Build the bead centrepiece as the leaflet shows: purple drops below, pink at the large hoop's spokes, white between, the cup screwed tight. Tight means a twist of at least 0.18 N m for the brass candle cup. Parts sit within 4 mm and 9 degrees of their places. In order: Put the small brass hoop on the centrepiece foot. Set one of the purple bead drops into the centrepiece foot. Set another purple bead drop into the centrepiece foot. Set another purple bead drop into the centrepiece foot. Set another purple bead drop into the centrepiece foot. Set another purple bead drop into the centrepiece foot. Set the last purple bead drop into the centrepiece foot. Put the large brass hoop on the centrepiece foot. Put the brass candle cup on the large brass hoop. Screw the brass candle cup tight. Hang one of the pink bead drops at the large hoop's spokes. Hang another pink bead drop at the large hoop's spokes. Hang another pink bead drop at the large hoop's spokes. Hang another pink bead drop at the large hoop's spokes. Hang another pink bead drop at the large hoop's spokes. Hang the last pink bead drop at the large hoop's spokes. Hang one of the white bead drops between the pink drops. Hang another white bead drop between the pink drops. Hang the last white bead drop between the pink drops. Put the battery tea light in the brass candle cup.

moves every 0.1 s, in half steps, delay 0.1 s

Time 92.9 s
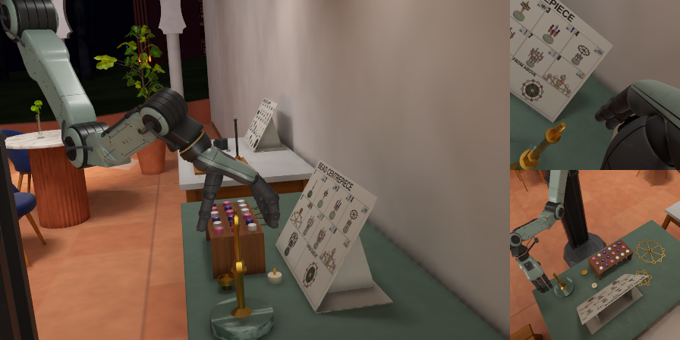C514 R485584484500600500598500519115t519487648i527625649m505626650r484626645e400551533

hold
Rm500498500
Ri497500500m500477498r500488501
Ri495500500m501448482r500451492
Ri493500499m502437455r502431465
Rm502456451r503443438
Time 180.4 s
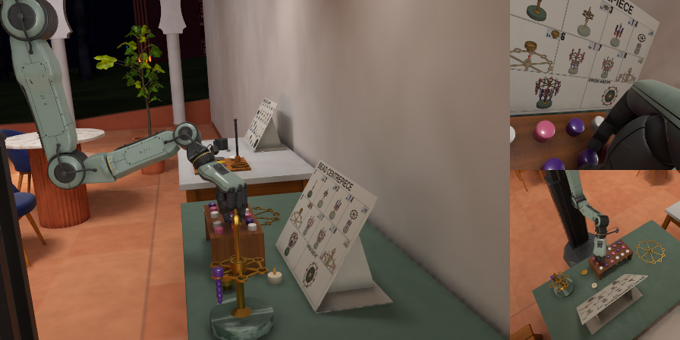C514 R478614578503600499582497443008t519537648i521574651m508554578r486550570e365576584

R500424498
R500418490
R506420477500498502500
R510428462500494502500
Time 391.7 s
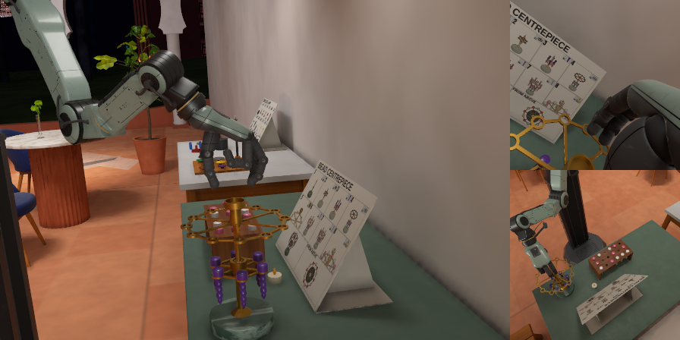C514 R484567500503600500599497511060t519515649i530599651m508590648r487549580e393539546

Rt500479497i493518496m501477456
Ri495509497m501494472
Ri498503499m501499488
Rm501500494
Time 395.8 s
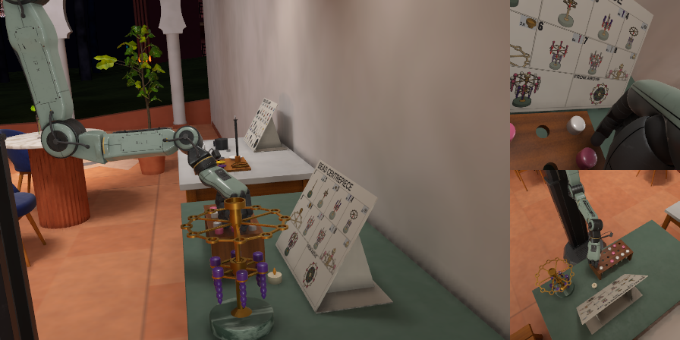C514 R480616566502600498582497443021t519528648i520584650m508552589r487548580e365553582

hold
R500502500
Rt500504500i500497500m500500499r500500499
R502504500t500501500i500499500m500500501r500500501
R502504500t500501500i500499500m500500501r500501500
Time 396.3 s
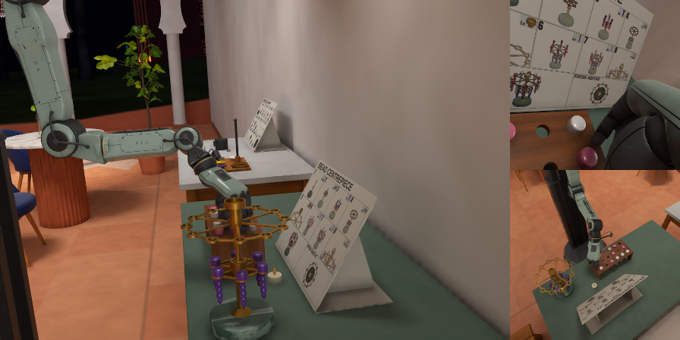C514 R480616566502600498582497443019t519529648i520583650m508552589r487548579e365553582

Rt501505499i501495499m500500498r500500498
Rt501506499i501494499m500499496r500500496
hold
Rt500503500m500500496r500500496
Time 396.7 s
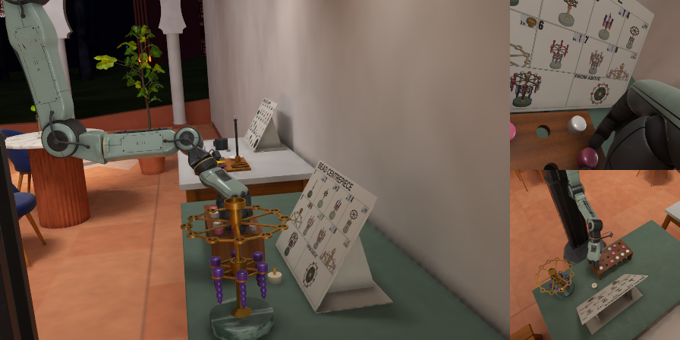C514 R480617566502600499582497443013t520533648i521578649m508552587r487549577e365553582

Rt500503500i500498500m500500496
Rt500503500m500500496r500500497
Rt500503500i500498500m500500496r500501497
Rt500503500i500498500r500501497
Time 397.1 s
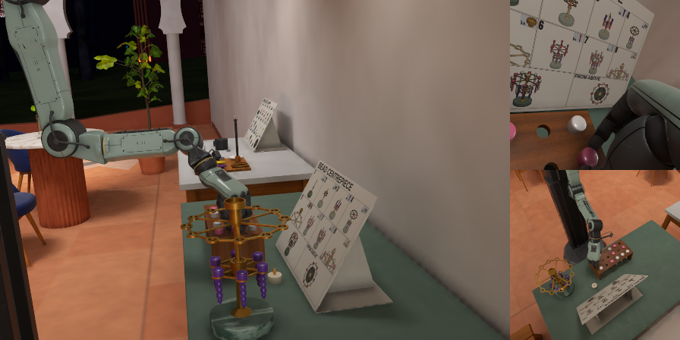C514 R480617566502600499582498443009t520535648i521576649m508552582r487549573e365553582

Rt500504500i500498500m500501498r500501497
Ri500497500m500501498r500501498
Rt500505499m500501498
Ri500496499m500501499
Rt500505499
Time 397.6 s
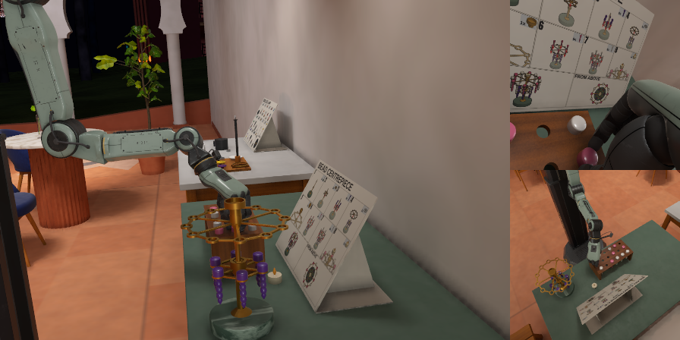C514 R480616566502600499582497443008t520537648i521575649m508553578r487550569e365553582

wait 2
R500494500
R500482500
R502460502
R500440502
R500426500
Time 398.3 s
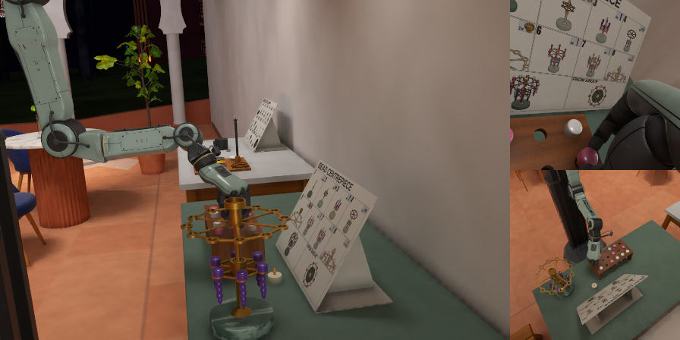C514 R480612566502600499582497443008t520537648i521575649m508553578r487550569e365553582

R500418500500500500500
R502414500
R504416497
R506418487
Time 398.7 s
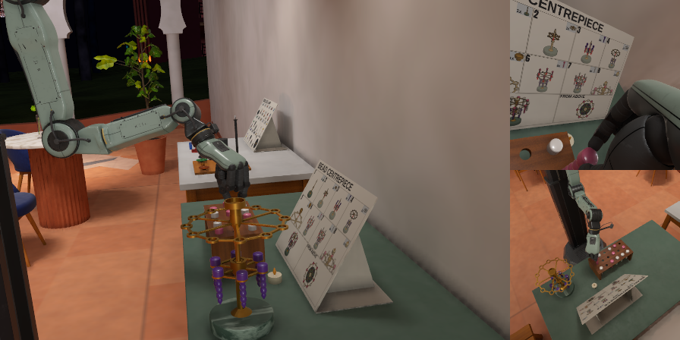C514 R480594567503600498582497443008t520537648i521575649m508553578r487550569e366553582

R508420474
R512424462
R515430455
R517434451
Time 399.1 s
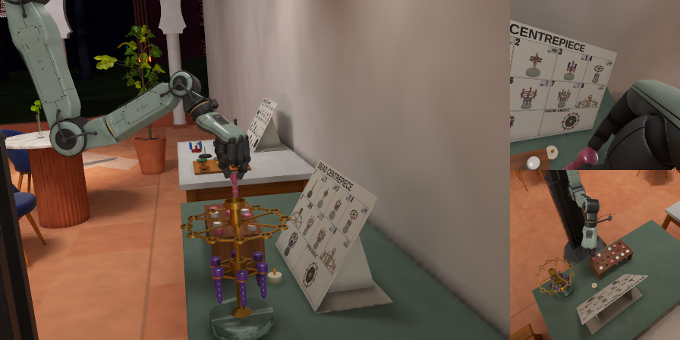C514 R482577561503600499582497443008t520537648i521575649m508553578r487550569e373552581

R518436449
R520440444
R521442440
R524450433
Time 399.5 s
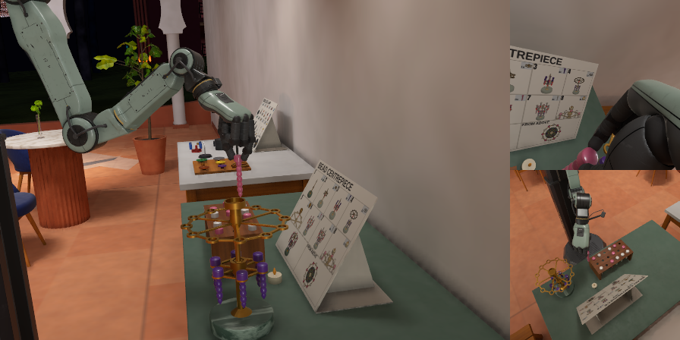C514 R486563550503600499582497443008t520537648i521575649m508553578r487550569e384549577

R526462431
R527476425
R528488419
R528492419
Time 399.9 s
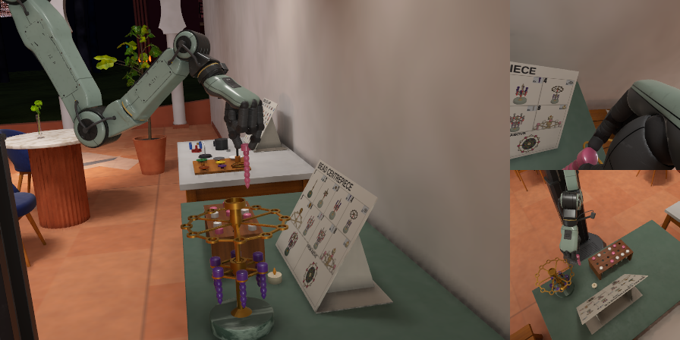C514 R492554534502600499582498443008t520537648i521575649m508553578r487550569e394545570

R528494419
R528496421
R528496423
R528496423
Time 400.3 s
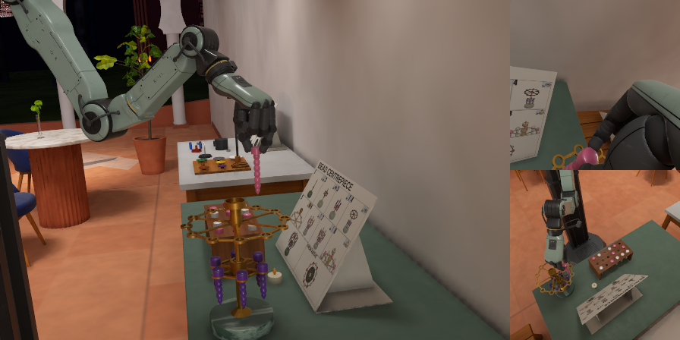C514 R498553516502600499582498443008t520537648i521575649m508553578r487550569e401539560

R528498421
R530502420
R531506424
R525518437
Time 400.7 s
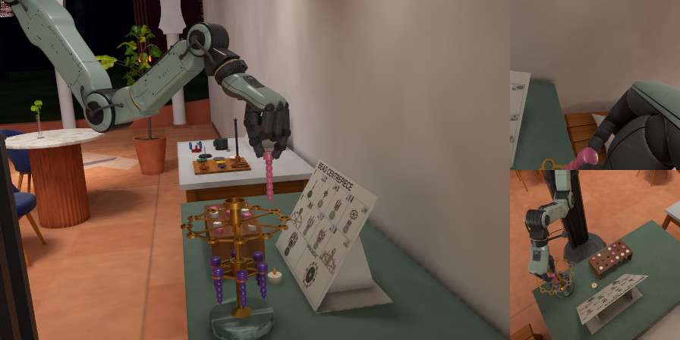C514 R505552498502600499582498443008t520537648i521575649m508553578r487550569e408532551

R517528451
R508526472
R503520491
R502512500
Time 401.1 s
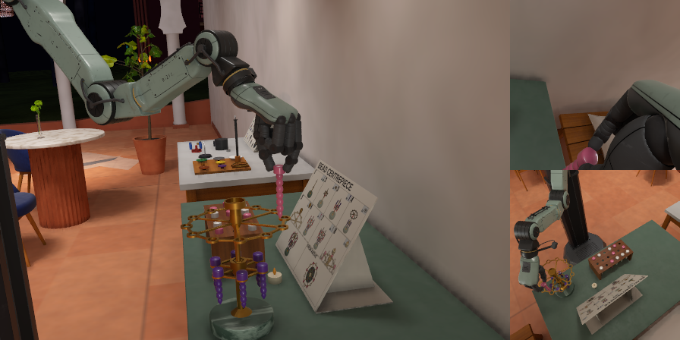C514 R509557487502600499582498443007t520537648i521575649m508553578r487550569e411527545

hold
hold
R500500500
hold
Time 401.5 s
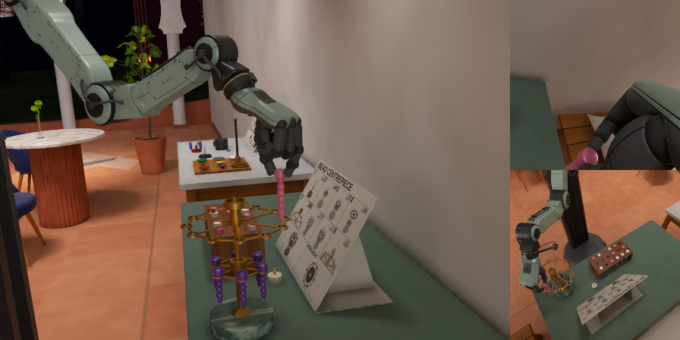C514 R509559486502600499582497443007t520537648i521575649m508553578r487550569e411528545

R500504500
R500510500
R500518500
R500524498
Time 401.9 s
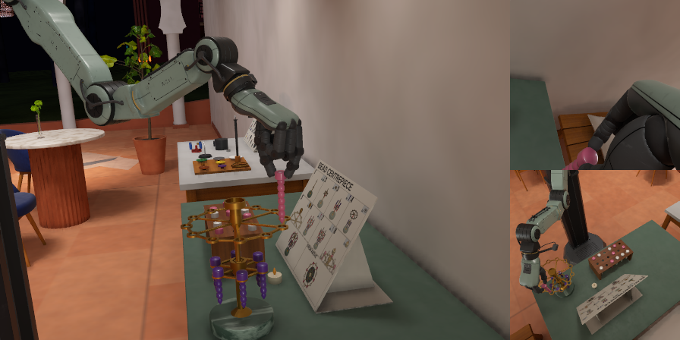C514 R509560486502600499582497443007t520537648i521575649m508553578r487550569e410528545

R498532498
R498538500
R498540502
R500538502
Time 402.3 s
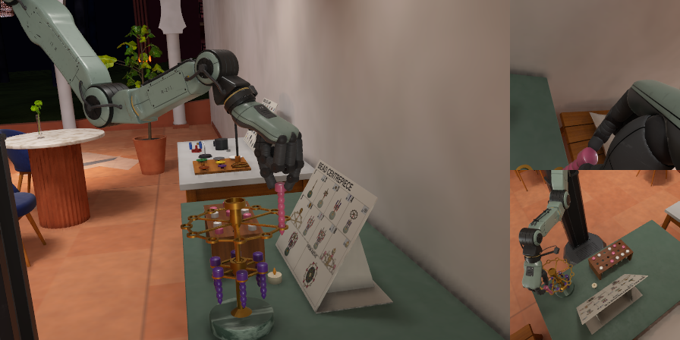C514 R509567486502600499582497443007t520537648i521575649m508553578r487550569e409529546

R500536500
R500536498
R498536500
R498536500
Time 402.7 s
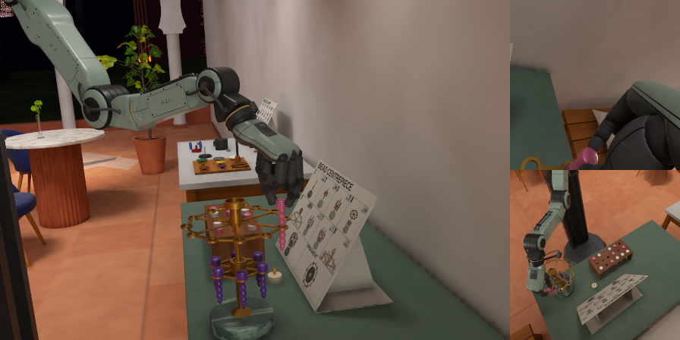C514 R509575486502600499582497443007t520537648i521575649m508553578r487550569e408530547

R500534500
R502526500
R500518500
R500510500
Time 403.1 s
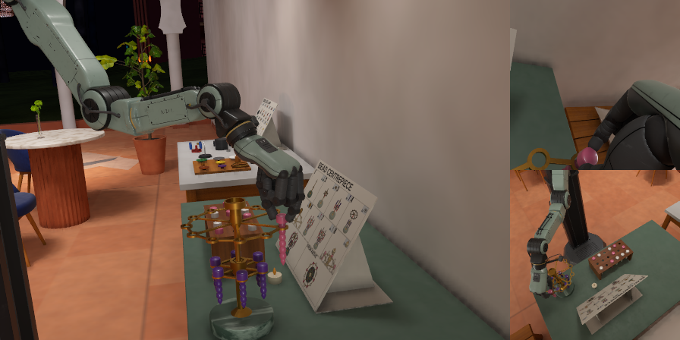C514 R509583486502600499582497443007t520537648i521575649m508553578r487550569e408531547

hold
hold
hold
hold
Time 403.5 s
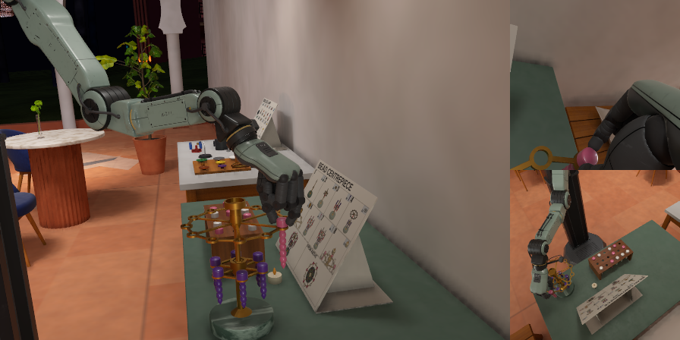C514 R509584486502600499582497443007t520537648i521575649m508553578r487550569e407531547

Rt501503499
R498500502t500501500i500499500
Rt500499500i500501500
R500500500
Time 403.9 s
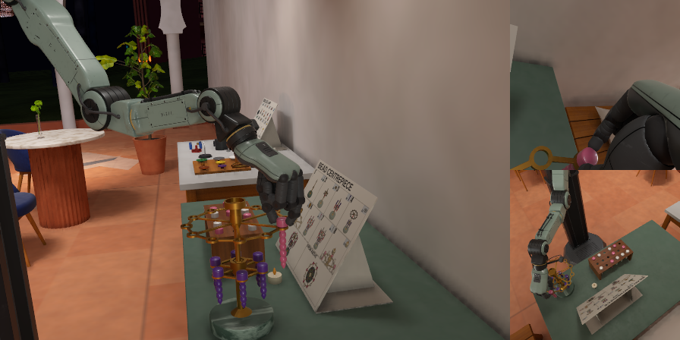C514 R509584486502600499582497443008t520537648i521575649m508553578r487550569e407531547

Rt500499500i500501500
Rt500499500i500501500
Rt500497500i499503500
Rt500494500i499505500m500500502r500499503
